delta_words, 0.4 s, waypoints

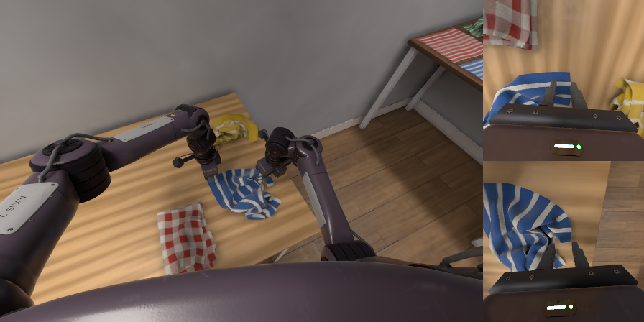R 103 704 386, -2 100 4, 86 -1 51, 33. L -114 717 396, 0 100 0, -35 0 94, 27. Base. Head -6 57. Camera 1592, 0 84 54, 100 0 0

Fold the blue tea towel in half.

R right 3 down 50 away 3 tipnear 2 ccw 3 tipright 1 L left 3 down 38 near 6 ccw 4 B500500500
